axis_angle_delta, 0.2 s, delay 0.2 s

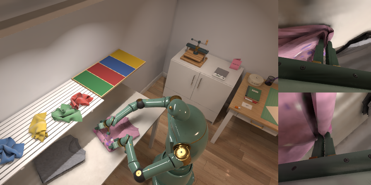R 772 -113 815, 72 -8 -69, 55 67 50, 4. L 625 62 818, 67 -7 -74, 58 66 47, 7. Base. Camera 471 892 2302, -3 -71 -70, -100 -4 8

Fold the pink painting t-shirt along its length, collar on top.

right position: 0.9 0.8 -0.7; rotation: 0.21 0.98 -0.02 0.8; gripper: 3.8
left position: 0.8 0.9 -0.8; rotation: 0.38 0.92 -0.03 0.5; gripper: 3.9
base: 0.0 0.0 0.0
